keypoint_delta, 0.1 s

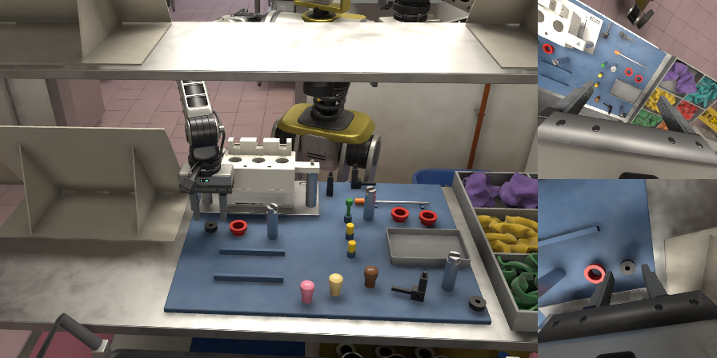R -142 699 944, 0 100 0, -100 0 7, 48. L 267 413 1019, 0 100 0, 99 0 17, 110. Base. Camera 1637, -1 54 84, 100 2 0

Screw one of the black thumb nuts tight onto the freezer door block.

R499513500 L500500500 B500500500
